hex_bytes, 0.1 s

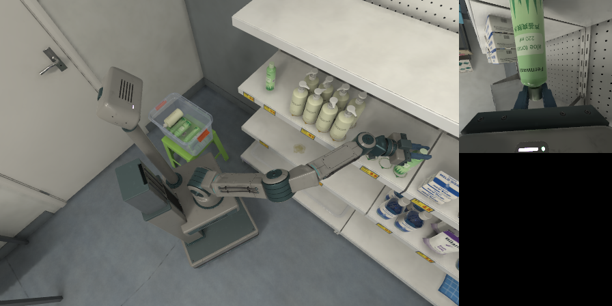R 635 833 406, 98 11 -15, 16 0 99, 24. Base. Camera 1890, -8 88 46, 100 9 0

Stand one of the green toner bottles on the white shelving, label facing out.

7F48037FF7D78007FBFFF800800800
